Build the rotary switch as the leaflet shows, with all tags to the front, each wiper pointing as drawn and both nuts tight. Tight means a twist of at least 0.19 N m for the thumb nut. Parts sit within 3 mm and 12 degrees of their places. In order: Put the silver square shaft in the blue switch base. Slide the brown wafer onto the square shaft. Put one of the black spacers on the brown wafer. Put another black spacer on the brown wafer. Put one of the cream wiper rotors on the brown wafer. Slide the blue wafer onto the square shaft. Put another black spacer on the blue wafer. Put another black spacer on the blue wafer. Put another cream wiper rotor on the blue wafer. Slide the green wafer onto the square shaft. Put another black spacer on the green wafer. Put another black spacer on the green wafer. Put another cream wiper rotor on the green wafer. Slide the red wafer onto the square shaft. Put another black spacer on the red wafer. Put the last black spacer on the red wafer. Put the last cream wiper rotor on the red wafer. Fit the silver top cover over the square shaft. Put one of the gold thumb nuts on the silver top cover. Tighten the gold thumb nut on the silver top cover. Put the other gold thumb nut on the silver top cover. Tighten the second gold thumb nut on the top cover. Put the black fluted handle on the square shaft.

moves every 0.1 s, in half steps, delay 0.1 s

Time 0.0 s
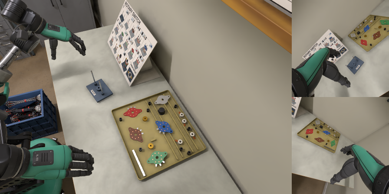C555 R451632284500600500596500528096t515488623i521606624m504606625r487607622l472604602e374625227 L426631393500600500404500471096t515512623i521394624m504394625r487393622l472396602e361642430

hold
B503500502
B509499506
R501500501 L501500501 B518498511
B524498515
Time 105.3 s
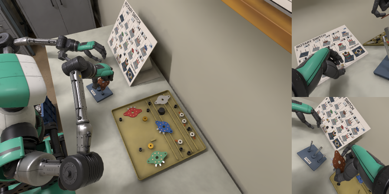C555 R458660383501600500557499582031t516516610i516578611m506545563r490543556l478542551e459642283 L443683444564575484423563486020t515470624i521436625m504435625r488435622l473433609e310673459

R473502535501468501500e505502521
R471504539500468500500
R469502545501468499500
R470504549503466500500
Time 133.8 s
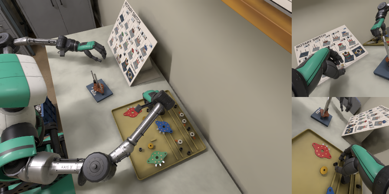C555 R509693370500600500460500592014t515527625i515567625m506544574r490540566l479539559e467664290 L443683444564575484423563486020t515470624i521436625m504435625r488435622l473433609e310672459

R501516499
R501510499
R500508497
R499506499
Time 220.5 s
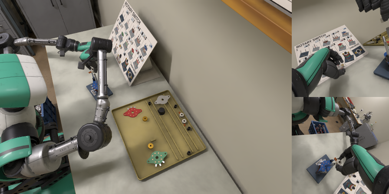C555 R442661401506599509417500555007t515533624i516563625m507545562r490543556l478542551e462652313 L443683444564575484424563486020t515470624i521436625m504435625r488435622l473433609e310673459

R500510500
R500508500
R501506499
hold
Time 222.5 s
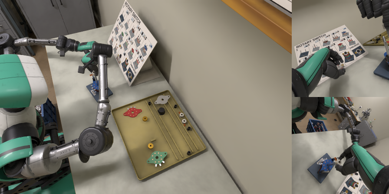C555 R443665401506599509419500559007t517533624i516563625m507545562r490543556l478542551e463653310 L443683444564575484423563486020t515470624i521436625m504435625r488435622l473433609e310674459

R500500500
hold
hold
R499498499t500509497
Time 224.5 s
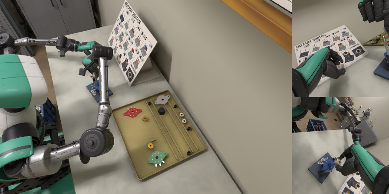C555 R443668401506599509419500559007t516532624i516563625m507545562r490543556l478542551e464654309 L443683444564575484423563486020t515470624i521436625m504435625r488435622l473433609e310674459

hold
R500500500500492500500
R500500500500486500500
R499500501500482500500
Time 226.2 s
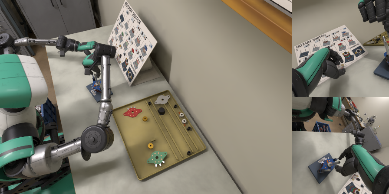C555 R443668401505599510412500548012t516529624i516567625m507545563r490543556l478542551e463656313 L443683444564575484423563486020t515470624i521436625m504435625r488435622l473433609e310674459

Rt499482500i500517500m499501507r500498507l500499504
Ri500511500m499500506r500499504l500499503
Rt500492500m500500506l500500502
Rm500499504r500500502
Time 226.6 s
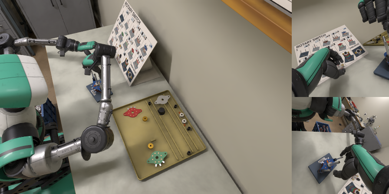C555 R443668401505599510412500548039t515511624i515584625m506544571r490541562l478540555e463656313 L443683444564575484423563486020t515470624i521436625m504435625r488435622l473433609e310674459

Ri500501500r500500502l500500502
Rm500500501r500500502
Rr500500502l500500502
Rr500500502
R499490499
R499476499l501499501
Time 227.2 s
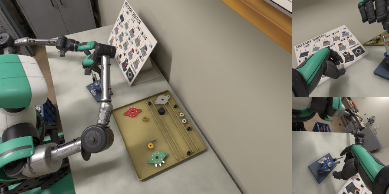C555 R443668401505599510412500548041t516508624i515585625m506544574r490541565l478540559e463656313 L443683444564575484423563486020t515470624i521436625m504435625r488435622l473433609e310674459

R504464493
R515462481500504500500
R529470467500512500500e502482469
R539484457499522501500
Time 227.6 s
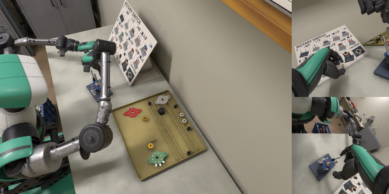C555 R445661398505599510413499549041t516508624i515585625m506544574r490541566l479539559e463653313 L443683445564575484424563486020t515470624i521436625m504435625r488435622l473433609e310674459

R540496452497530503500
R537502452497534503500
R536500454497534503500
R537500450497530503500
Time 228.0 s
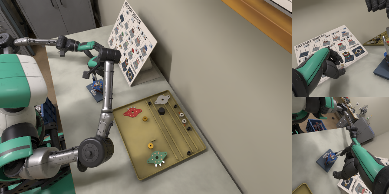C555 R454660388505600507428499569041t516508624i515585625m506544574r490541566l479539559e465653298 L443683444564575484423563486020t515470624i521436625m504435625r488435622l473433609e310673459

R540504444497526503500e501506438
R544506440499522501500e497506434
R548510435499522501500e496512435
R552510431499520501500e493514435
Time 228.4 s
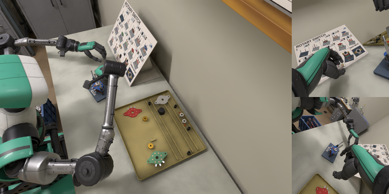C555 R462661377504600505439499579041t516508624i515585625m506544574r490541566l479539559e465655288 L443683444564575484423563486020t515470624i521436625m504435625r488435622l473433609e310674459

R554518429497520503500e491520437
R559522432497520503500e492522445
R564522433499520501500e489520448
R563520428499518501500e485516447
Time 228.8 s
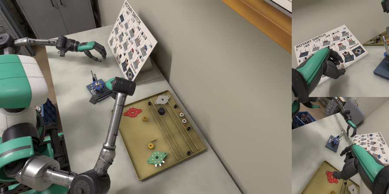C555 R474665363503600503452499588041t516508624i515585625m506544574r490541566l479539559e463659275 L443683444564575484423563486020t515470624i521436625m504435625r488435622l473433609e310674459

R562520424499518501500
R562526426499520501500
R562526429499520501500
R561524428496520502500
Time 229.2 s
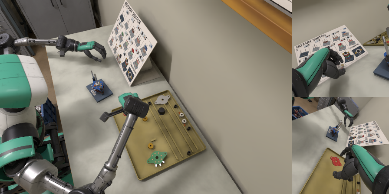C555 R487670347502600503465498594041t516508624i515585625m506544574r490541566l479539559e460663264 L443683444564575484423563486020t515470624i521436625m504435625r488435622l473433609e310674459

R558524428497520500500
R556528429499518501500e482508466
R555532431499514501500
R556532432499512501500
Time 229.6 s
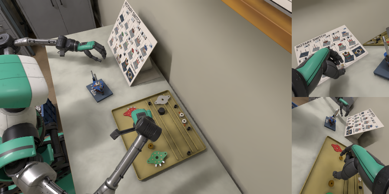C555 R499676332501600501478499597041t516508624i515585625m506544574r490541566l479539559e456666257 L443683444564575484424563486020t515470624i521436625m504435625r488435622l473433609e310674459

R556530435500510500500
R555530434499508499500
R550528439497506500500
R544526448499506501500
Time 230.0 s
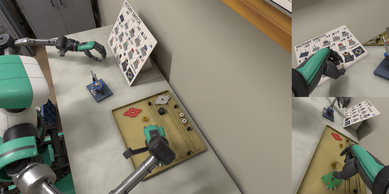C555 R511683319501600501484499599041t516508624i515585625m506544574r490541566l479539559e455668254 L443683444564575484424563486020t515470624i521436625m504435625r488435622l473433609e310674459

R534522461500506500500
R525516471499504499500e499496499
R515514481
R505516491
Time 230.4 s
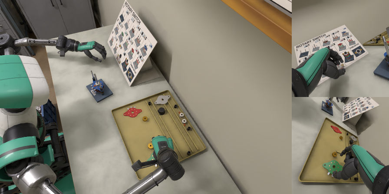C555 R518687311500600500487500599041t516508624i515585625m506544574r490541566l479539559e455669254 L443683444564575484424563486020t515470624i521436625m504435625r488435622l473433609e310674459

R501524499
R500520500
R500516500
R499512499
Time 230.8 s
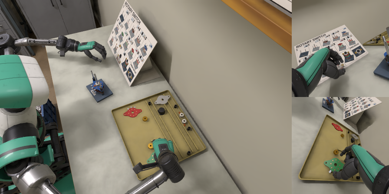C555 R518691310501600500487500599041t516508624i515585625m506544574r490541566l479539559e454670253 L443683444564575484423563486020t515470624i521436625m504435625r488435622l473433609e310674459

R500510500
R500506500
R501504501
hold
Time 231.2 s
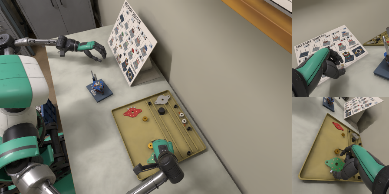C555 R518693310501600500487500599041t516508624i515585625m506544574r490541566l479539559e454670252 L443683444564575484423563486020t515470624i521436625m504435625r488435622l473433609e310674459

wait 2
R499500499
R500506497
R503510497
R503512497
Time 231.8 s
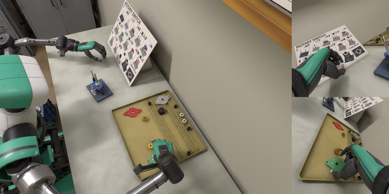C555 R519694310501600500487500599041t516508624i515585625m506544574r490541566l479539559e454671252 L443683444564575484424563486020t515470624i521436625m504435625r488435622l473433609e310674459

R501510499
R499510499
R500508500
R500506500
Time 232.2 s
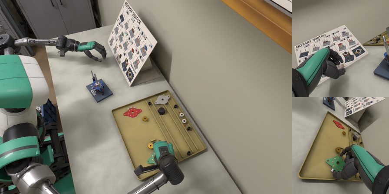C555 R519697310501600500487500599041t516508624i515585625m506544574r490541566l479539559e454671252 L443683444564575484423563486020t515470624i521436625m504435625r488435622l473433609e310674459

R500506500
R500504500
R500502500
R501502501
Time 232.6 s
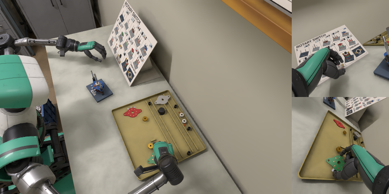C555 R519698310501600500487500599041t516508624i515585625m506544574r490541566l479539559e454672252 L443683444564575484423563486020t515470624i521436625m504435625r488435622l473433609e310674459

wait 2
R500500500i499500500
hold
Rt499500500
hold
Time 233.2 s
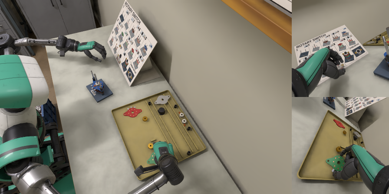C555 R519698310501600500487500599041t516508624i515585625m506544574r490541566l479539559e454672252 L443683444564575484423563486020t515470624i521436625m504435625r488435622l473433609e310674459

hold
hold
R496500499t500505500i500495500
Ri500494500
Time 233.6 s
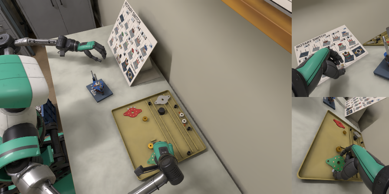C555 R519698310501600500487500599042t515508624i515585625m506544574r490541566l479539559e454672252 L443683444564575484423563486020t515470624i521436625m504435625r488435622l473433609e310674459

R496498499t500505500
Rt500504500i500495500
Rt500504500i501500500
Rt501501500i501498500
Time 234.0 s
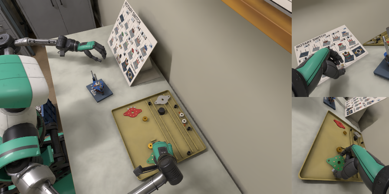C555 R519698310501600500487500599035t515512624i515580625m506544574r490541566l479539559e453672251 L443683444564575484423563486020t515470624i521436625m504435625r488435622l473433609e310674459

Rt501505500i501494500m500500499r500500499l500500499
R500500500t501508499i501489499m500500497r500500497l500500497
Rt500511499i500488499l501500497
Rt500512499i500489499m500500497r500500497
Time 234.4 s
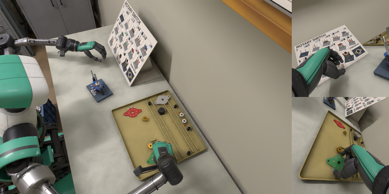C555 R519698310501600500487500599030t515515624i516576625m506544573r490540565l479539558e453672251 L443683444564575484423563486020t515470624i521436625m504435625r488435622l473433609e310674459

Rt500511499i500491499m500500497r500500497l501501497
R500502500t500512499m500500497
Rt501513498i501491499m500500497r500500497
Rm500500497r500500497l500500498
